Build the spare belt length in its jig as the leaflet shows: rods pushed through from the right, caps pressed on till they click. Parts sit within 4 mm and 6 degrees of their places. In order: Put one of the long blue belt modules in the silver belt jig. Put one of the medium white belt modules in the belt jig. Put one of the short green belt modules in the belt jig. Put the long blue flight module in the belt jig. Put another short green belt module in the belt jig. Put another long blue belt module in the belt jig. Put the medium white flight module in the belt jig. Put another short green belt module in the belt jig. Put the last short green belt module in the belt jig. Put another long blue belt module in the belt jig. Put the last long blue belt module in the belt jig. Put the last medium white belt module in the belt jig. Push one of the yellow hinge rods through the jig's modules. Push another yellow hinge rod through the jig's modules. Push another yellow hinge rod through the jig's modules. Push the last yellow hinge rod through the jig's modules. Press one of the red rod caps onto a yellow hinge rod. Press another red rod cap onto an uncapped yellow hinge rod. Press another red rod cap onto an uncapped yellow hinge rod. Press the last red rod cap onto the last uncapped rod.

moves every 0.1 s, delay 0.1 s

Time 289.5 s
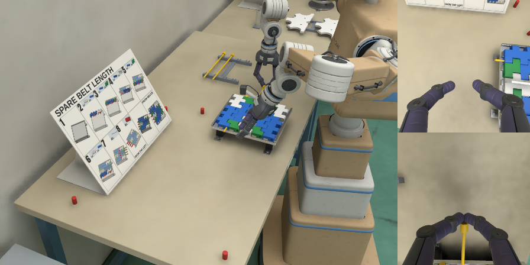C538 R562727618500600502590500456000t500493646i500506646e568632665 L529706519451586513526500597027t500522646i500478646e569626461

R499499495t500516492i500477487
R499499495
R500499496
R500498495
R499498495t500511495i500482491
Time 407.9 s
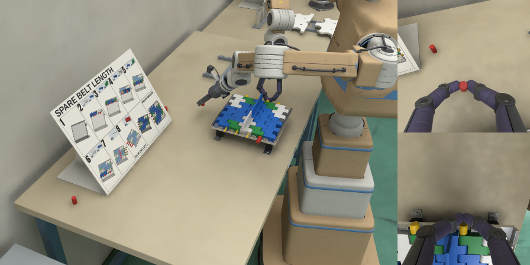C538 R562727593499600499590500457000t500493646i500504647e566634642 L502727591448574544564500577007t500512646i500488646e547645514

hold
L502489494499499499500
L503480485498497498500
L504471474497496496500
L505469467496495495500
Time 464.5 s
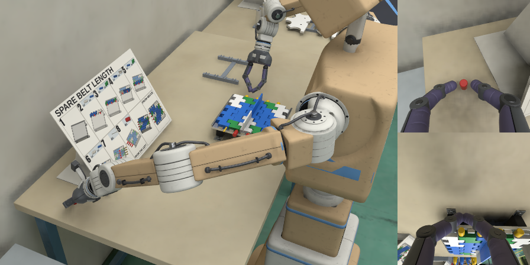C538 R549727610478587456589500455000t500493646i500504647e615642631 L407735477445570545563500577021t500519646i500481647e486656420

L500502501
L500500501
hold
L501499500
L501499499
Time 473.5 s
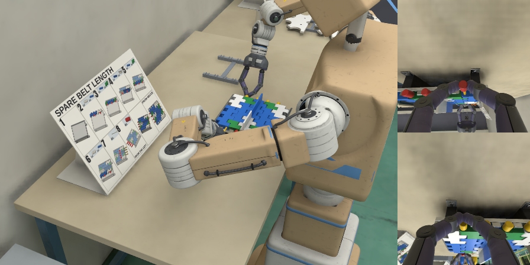C538 R544727603478587456589500455000t500493646i500504647e611642631 L513727535529572563409500542007t500511645i500488646e488667436

hold
L500499499
hold
hold
R500498497 L502498501
R500498496 L503498503
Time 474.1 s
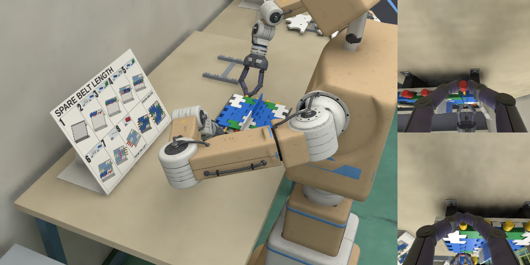C538 R544727603478587456589500455000t500493646i500504647e611642631 L512727535529572563409500542007t500511645i500488646e488667436

R499498496 L503498505
R499498497 L503498505
R500498497 L503498505
L503498504
L502498502
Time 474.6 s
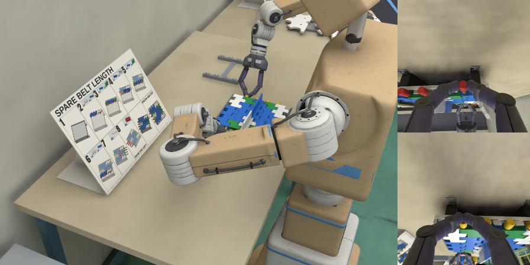C538 R544727602478587456589500455000t500493646i500504647e610642631 L514727538529572563409500542007t500511645i500488646e488667439

R500498498 L502498501
hold
L501499499
Rt500505498i500492497
Rt500503499i500494498
hold
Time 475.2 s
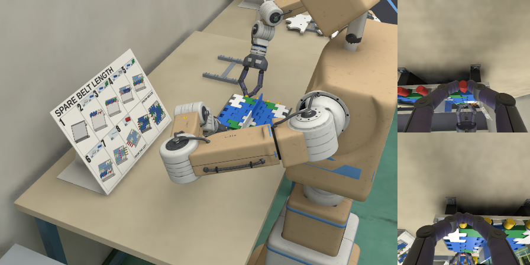C538 R544727601478587456589500455000t500492646i500505647e610642631 L514727539529572563409500542007t500511645i500488646e488667440

R501498498
L501498500
R501499497t500504498 L501498501e499497504
R500499497 L501499502e499497505
L502499502
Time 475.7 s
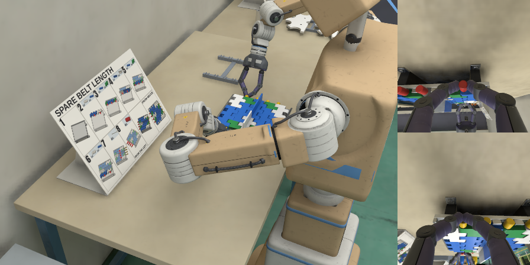C538 R544727601478587456589500455000t500492646i500505647e610642631 L514727539529572563409500542007t500511645i500488646e488667441

Ri500493497 L502498502
Rt500505498 L502498502
Rt500506498i500491496 L502499503
Rt500507497i500490495 L503499503
L503499502
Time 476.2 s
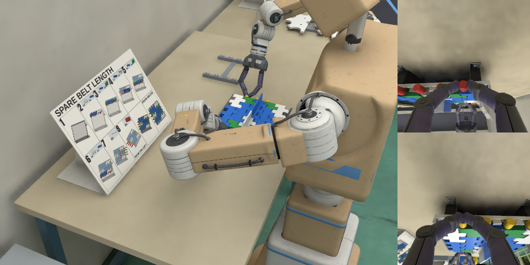C538 R544727601478587456589500455000t500492646i500504647e610642631 L515727541529572563409500542007t500511645i500488646e488667443

L502499502
L502498503
Ri500490495 L503498503
L502498502
L502498501
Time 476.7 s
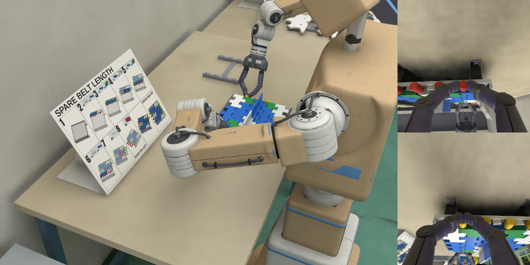C538 R544727601478587456589500455000t500492646i500504647e610642631 L516727543529572563409500542007t500511645i500488646e488667445

hold
L501499500
L501499500
hold
L501498501
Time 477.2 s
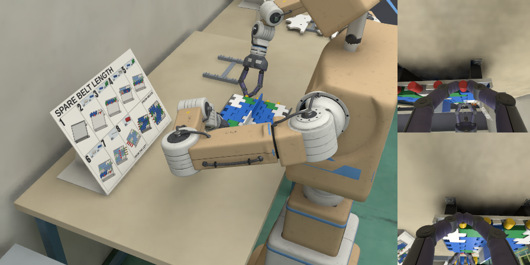C538 R544727601478587456589500455000t500492646i500504647e610642631 L516727544529572563409500542007t500511645i500488646e488667446

hold
L502499501
hold
hold
L501498500
hold
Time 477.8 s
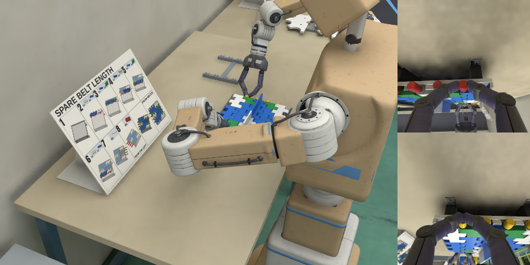C538 R544727601478587456589500455000t500492646i500504647e610642631 L517727544529572563409500542007t500511645i500488646e489667446

hold
L501499499
L500499498
hold
L500498498
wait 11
L500498498
hold
L500499497
R501498498 L501499498t500485493i500524488
hold
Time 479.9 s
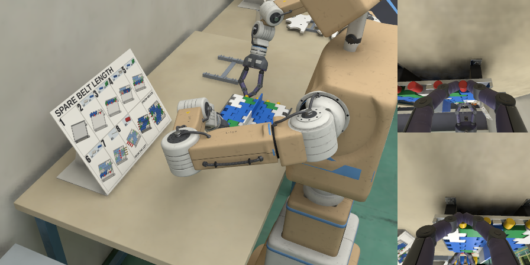C538 R544727601478587456589500455000t500492646i500504647e610642631 L516727544529572563409500542007t500511645i500488646e488667445

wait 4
Lt500492497i500512495
Lt500499500i500501500
Lt500502500i500498500
Lt500503500i500497500
hold
hold
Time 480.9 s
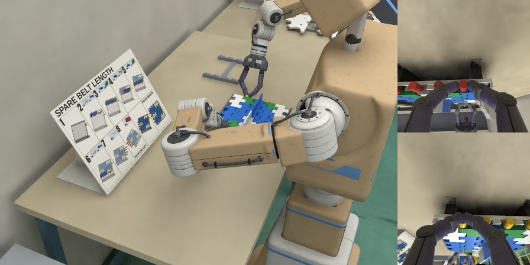C538 R544727601478587456589500455000t500492646i500504647e610642631 L516727544529572563409500542012t500514646i500485646e488667445

Lt500502500
Lt500502500i500499500
Lt500502500
Li500498500
Lt500501500i500499501
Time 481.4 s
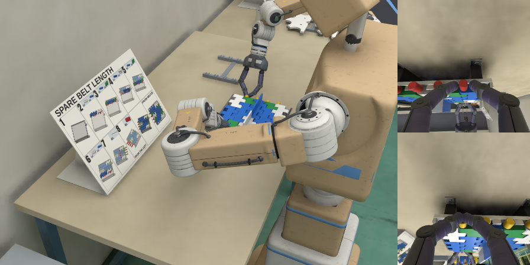C538 R544727601478587456589500455000t500492646i500504647e610642631 L516727544529572563409500542017t500517646i500484646e488667445

hold
hold
R503496504 L497494492
R506492510 L495488485
R510486513502500499500 L494481480497500501500
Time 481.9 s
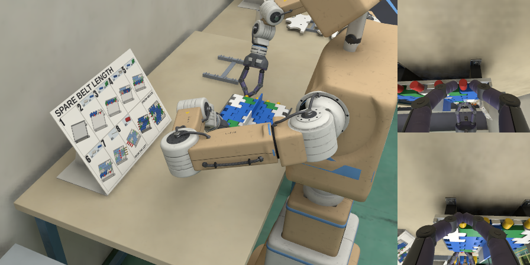C538 R545726603478587456589500455000t500492646i500504647e611642631 L516726542529572563409500542018t500518646i500483647e488667444

R514480513505500498500 L496476480494500502500
R514475510508500496500 L501472484489500505500
R512475506508500495500 L506475488487500506500
R507483502506499497500 L505483493490500505500
L502492496495500502500
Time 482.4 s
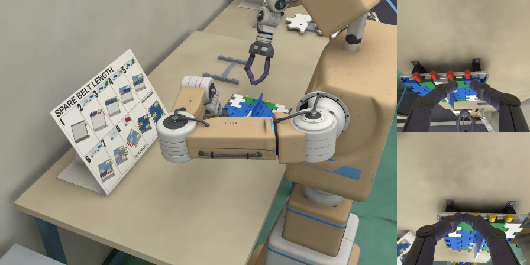C538 R550716608482592465589500455000t500492646i500504647e616637631 L515714534524582552409500541018t500518646i500483647e486655444

R501498498
hold
R501497499i500491496 L501498499t500506500i500494500
R503492499502500499500t500490504i500508503 L502494498497500501500t500518500i500482500
R506484500505500497500t500462506i500543506 L503489496493500503500t500528500i500471500
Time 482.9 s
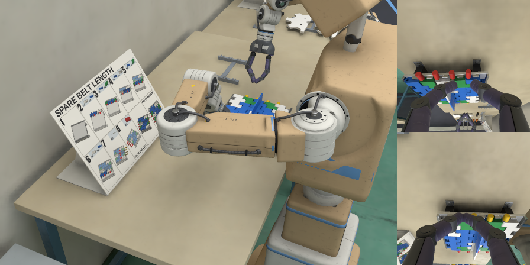C538 R551715609483593466590500456000t500492646i500504647e616635631 L515714534523584550409501541024t500521646i500480647e486652446

R510475501508500496500t500440501i500560503 L505482494490500505500t500534500i500464500
R512468502510500495500t500449496i500559496 L506478492487501506500t500536500i500462499
R513466502511499494500t500470494e495471493 L506477490486501506500t500529499i500471499e511459527
R512467502511499494500t500486496e493465490 L506478489485500507500t500516499i500482498e515455526
R510473501509499495500e495470490 L506478489485499507500e520454526
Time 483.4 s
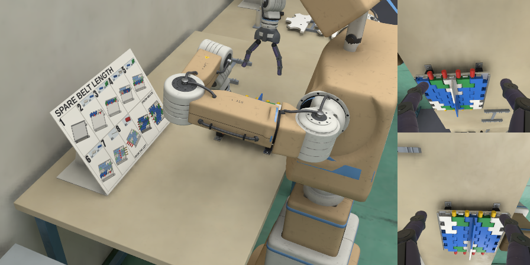C538 R556702611490598481590501456125t500429647i500570648e616627629 L517704530515594532409501542125t500572646i500430647e488638456

R508482501506500496500e496481493 L506479490486500506500t500502500e523458525
R505490500t500501500 L505482492488500505500t500501500i500499500e521468519
L504486494491500504500e517477514
L502492496
hold
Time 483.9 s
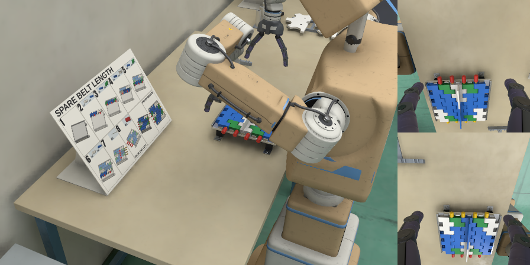C538 R559695612494599488590500456126t500426646i500574647e616619626 L520696526506599512409500541126t500575646i500426646e498619467

hold
L501499498
hold
hold
hold
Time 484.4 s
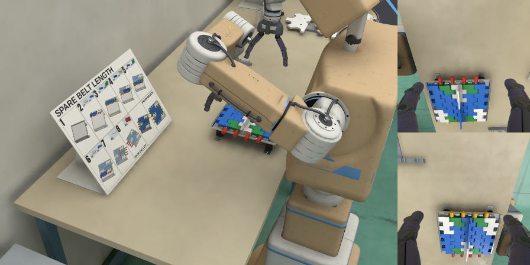C538 R559695612494599488590500456126t500426646i500574647e616619626 L519696526506599512409501541126t500575646i500426646e499618467

hold
hold
hold
hold
hold
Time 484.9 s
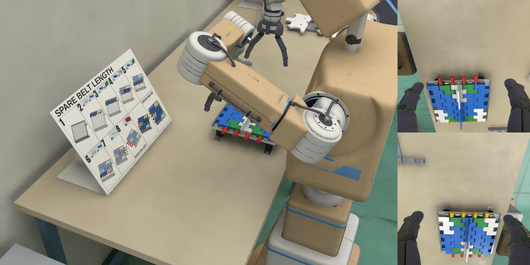C538 R559695612494599488590500456126t500426646i500574647e616619626 L519696526506599512409501541126t500575646i500426646e499618467

done
